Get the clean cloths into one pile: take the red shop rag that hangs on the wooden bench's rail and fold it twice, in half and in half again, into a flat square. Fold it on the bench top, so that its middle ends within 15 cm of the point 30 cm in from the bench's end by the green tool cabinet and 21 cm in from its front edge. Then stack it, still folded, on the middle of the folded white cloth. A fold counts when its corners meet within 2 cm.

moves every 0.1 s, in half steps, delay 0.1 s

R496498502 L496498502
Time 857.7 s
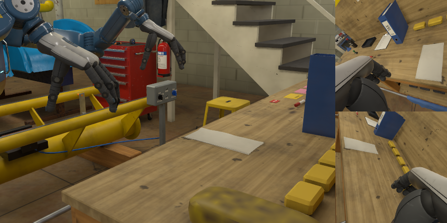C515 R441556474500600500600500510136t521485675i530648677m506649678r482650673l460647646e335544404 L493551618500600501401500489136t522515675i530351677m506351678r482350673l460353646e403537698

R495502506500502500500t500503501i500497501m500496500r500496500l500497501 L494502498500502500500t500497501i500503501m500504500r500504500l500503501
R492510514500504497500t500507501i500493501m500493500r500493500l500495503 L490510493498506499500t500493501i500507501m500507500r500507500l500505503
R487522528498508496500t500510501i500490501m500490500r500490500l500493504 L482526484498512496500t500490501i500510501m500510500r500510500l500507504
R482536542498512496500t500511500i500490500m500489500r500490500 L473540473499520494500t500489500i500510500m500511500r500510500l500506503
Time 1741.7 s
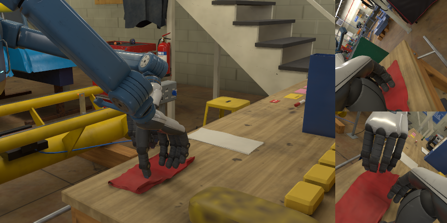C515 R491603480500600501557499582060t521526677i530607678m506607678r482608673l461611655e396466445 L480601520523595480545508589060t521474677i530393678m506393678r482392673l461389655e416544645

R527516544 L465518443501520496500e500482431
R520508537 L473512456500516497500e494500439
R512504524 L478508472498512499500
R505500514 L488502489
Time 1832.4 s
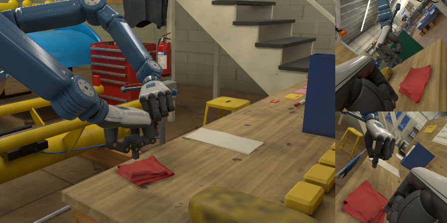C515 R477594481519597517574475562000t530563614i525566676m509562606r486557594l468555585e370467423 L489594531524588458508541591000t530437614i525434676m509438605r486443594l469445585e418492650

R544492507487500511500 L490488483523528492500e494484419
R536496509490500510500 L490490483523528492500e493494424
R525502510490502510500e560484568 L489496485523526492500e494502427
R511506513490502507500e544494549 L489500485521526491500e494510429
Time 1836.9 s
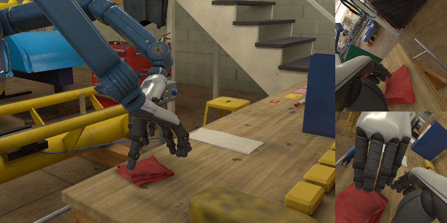C515 R489598486500600500577500564136t522488676i530645678m505647678r482647672l460644648e396453456 L485594522523596484556500583136t521513676i530358678m505353678r482353673l461365652e415488619

Rt500509500i500490500m500490500r500489500 Lt500490500i500510500m500510500r500510500l499507502
Ri500490500m500489500r500490500l501497502 Lt500490500i500510500m500511500r500510500l500509501
Ri500489500m500489500r500489500l501496502 Lt500489500i500510500m500511500r500510500l500510500
Rt499501498i500490500m500489500r500489500l501493503 Lt500489500i500511500m500511500r500511500l500510500
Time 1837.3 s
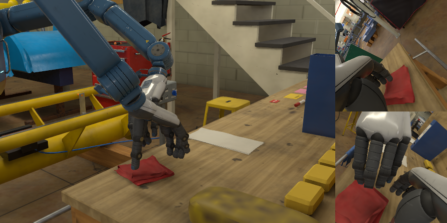C515 R489598486500600500577500564111t522501679i530631678m506634678r482634672l460638651e396453456 L485594522524596484555500583110t522500677i530371678m505367678r483366673l461376655e415488619

Rt500505499i500496500m500495500r500494500l500492503 Lt500489500i500511500m500511500r500511500l500505500
Rt500509500i500496500m500495500r500495500l500491503 Lt500489500i500511500m500511500r500511500l500505500
Rt500505500i500501500m500499500l500497501 Lt500489500i500511500m500511500r500511500l500505500
Rt500505501i500495500m500496500l500497501 Lt500489500i500505500m500511500r500511500l500504500
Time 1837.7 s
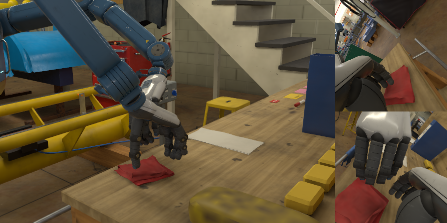C515 R488598486500600500577500564097t522505677i530623678m506625678r482624672l461628654e396453456 L485594522524596484555500583083t522487677i530385678m506381678r483380673l461385655e415488619

Rt499500500i500499500m500499500l500498500 Lt500491500i500504500m500505500r500505500
Rt500503500m500498500 Lt500497500m500505500r500505500
Lt500497500
Rt500500499i500499500 Lt500497500i500502500m500502500
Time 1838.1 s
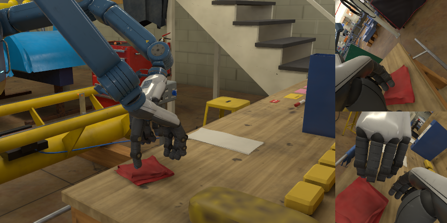C515 R489598486500600500577500564091t521509677i530621678m506622678r482622672l461624655e396453456 L485594522524596484555500583063t522476677i530392678m506390678r483389673l461389655e415488619

Rt500510500i500494500m500496500 Lt499500500i500501500
Rt500501500i500501500m500499500 Lt500498500m500501500
Ri500502500m500501500 Lt500501500m500501500
Rm500502500 Lt500499500
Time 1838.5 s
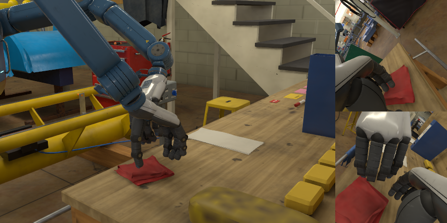C515 R489598486500600500577500564082t521515677i530617678m506619678r482622672l461625655e396453456 L485594522524596484555500583060t521474677i530393678m506393678r483392673l461389655e415488619

Rt500499500 Lt500501500
Lm500499500
hold
hold
hold
hold
Lt500499500
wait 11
R498506499501506498500e506524485 L500506503
R500518497501510498500e501536468 L503514502e507542493
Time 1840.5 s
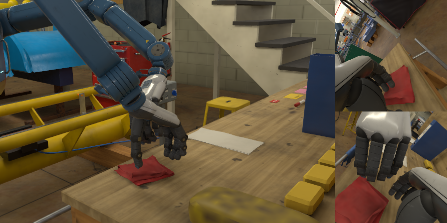C515 R489598486500600500577500564088t521512677i530621678m506621678r482622672l461625655e396453456 L485594522524596484555500583060t521474677i530393678m506392678r483392673l461389655e415488619

R499532494502514497500e499550457 L506522502e511554498
R502536497504518495500e498556454 L509524504e510558500
R498532499502514497500e499550460 L506522505e507554497
R497522500500508497500 L500518503e507546493
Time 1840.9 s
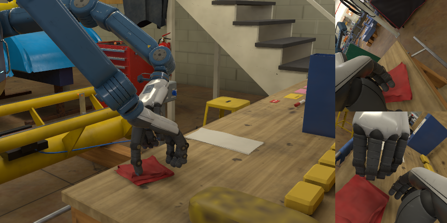C515 R489605485502600502583498555088t521512677i530621678m506621678r482622672l461625655e395461447 L487599523523596484556500583060t521474677i530393678m506392678r483392673l461389655e416495620

R496516502 L499514504e502536497
R495514504 L498514503e502538497
R496514502501500498500 L498514503e502536494
R496514502 L497514500e500536493
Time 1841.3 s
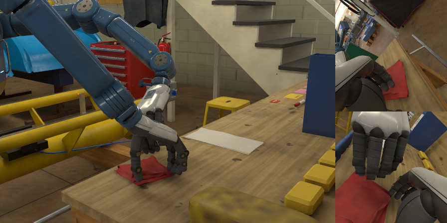C515 R489609485503600501585497552088t521512677i530621678m506621678r482622672l461625655e394466443 L488603523524596484556500583060t521474677i530393678m506392678r483392673l461389655e417500621

R497510500 L497510500e502536494
R496508502 L496506502e502532494
R496506502 L498502503
hold
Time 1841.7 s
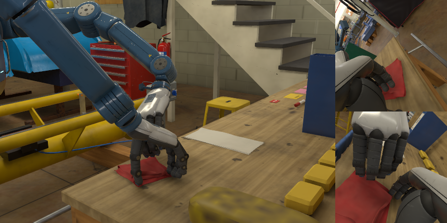C515 R489612485503600502585497552088t521512677i530621678m506621678r482622672l461625655e394469442 L488606523523596484556500583060t521474677i530393678m506392678r483392673l461389655e418504622

hold
Rt501500500
hold
L498502503
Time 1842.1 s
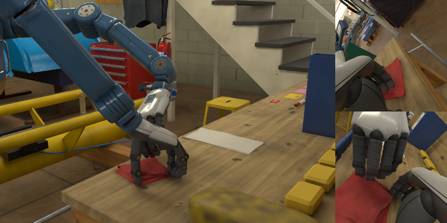C515 R489612485502600501585497552088t521512677i530621678m506621678r482622672l461625655e395468442 L488606523523596484556500583060t521474677i530393678m506392678r483392673l461389655e418505622

L498506503e501528491
L499508504e502534494
L502506504e500534497
L504502505e499530494
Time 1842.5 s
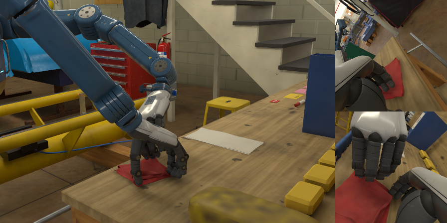C515 R489612485502600501585497552088t521512676i530621678m506621678r482622672l461625655e395468442 L488608523524596484556500583060t521474677i530393678m506392678r483392673l461389655e418507623

Ri501501499 L504500508e500528493
L504498508e500528493
L504498508e500528493
L505500506e499528492
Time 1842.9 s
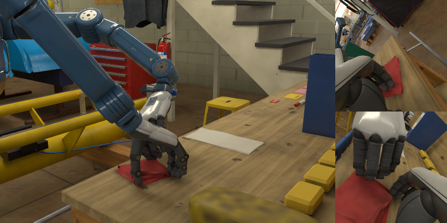C515 R489612485502600501585497552088t521512676i530621677m506621678r482622672l461625655e395468442 L490609524524596484556500583060t521474677i530393678m506392678r483392673l461389655e418510624

Ri499500501e505520494 L505502506e498532489
L504500505e498530489
L504498505e498528489
hold
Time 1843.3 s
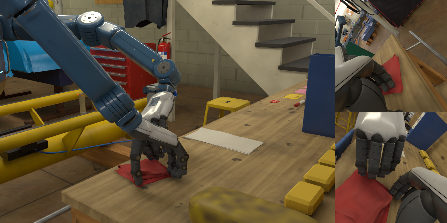C515 R489612485502600501585497552088t521512676i530621678m506621678r482622672l461625655e395468443 L491609525524596484556500583060t521474677i530393678m506392678r483392673l461389655e419514625

hold
hold
Ri500499500
L496496502
L498488503
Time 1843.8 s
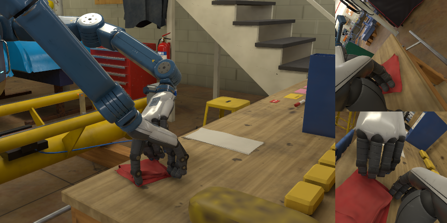C515 R489612485502600501585497552088t521512676i530621678m506621678r482622672l461625655e395468443 L492609525524596484556500583060t521474677i530393678m506392678r483392673l461389655e419515625

L496482502
Re503520490 L486478499e501508508
L475480497498500499500e502514524
Rt501500501 L466488493496500495500e503510530
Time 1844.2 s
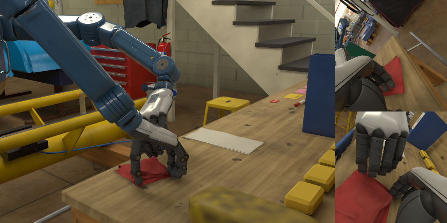C515 R489612485502600501585497552088t521512676i530621678m506621678r482622672l461625655e395468443 L490606525524596484555500583060t521474677i530393678m506392678r483392673l461389655e419513627

Ri501500500 L455494487496500495500e504504532
L451494487496500495500e504508532
L449494485494500495500e504514532
Ri500501500e503520490 L452496488495500496500e502520528
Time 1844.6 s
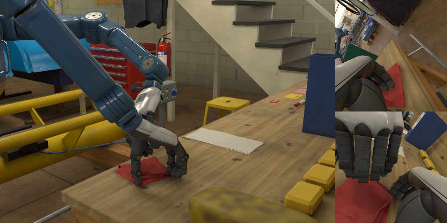C515 R489612485502600501585498552087t522512677i530621678m506621678r482622672l461625655e395468443 L481605521528594482555499583060t521474677i530393678m506392678r483392673l461389655e420512636

Rt500499500 L458498490495500496500e501524523
L465506490e500530510
Rt500498500i499500500r500499500l500499500 L476510492e499528502
Rt500503500i499497500m500498500r500495500l500495500 L482510494e500528493
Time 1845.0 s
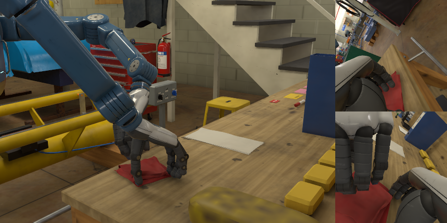C515 R489612485502600501585498552088t521512677i530621678m506621678r482622672l461625655e395468443 L473606518531593480555500584060t521474677i530393678m506392678r483392673l461389655e420514642

Rt500507500i500495500m500497500r500494500l500494500 L486508495e499528494
Ri500496500 Le499522494
Rm500498500r500496500l500497500
Rt500504500i500498500m500498500r500497500l500497500
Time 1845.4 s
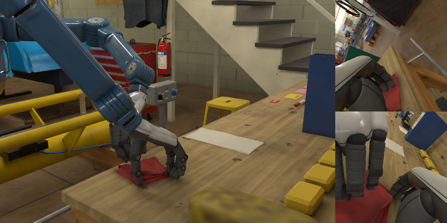C515 R489612485502600501585498552082t521514677i530617678m506618678r482616672l461618655e395468443 L471607517530593479555501583060t521474677i530393678m506392678r483392673l461389655e420517643

Ri500499500r500497500
Rt500498500m500501500r500499500l500499500
Rl500501500
Rr500501500
hold
